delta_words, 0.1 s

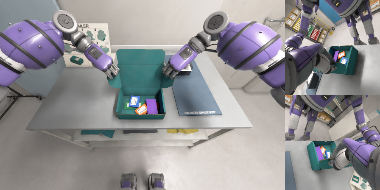R 131 336 345, -21 96 18, -78 -5 -63, 0, tips 16 36 123, 21 47 123, 3 49 125, -12 55 120. L -144 336 347, 21 96 19, -77 4 64, 0, tips 15 -38 124, 21 -49 125, 3 -51 124, -12 -53 120. Base. Head 0 54. Camera 1351, 0 81 58, 100 0 0

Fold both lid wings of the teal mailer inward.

R left 6 up 1 near 6 tipaway 1 cw 9 tipright 1t504533482i498484491m502488492r500498500 L right 7 up 1 near 6 ccw 9t505464479i497524487m502508495r500501499 B500500500 E501500
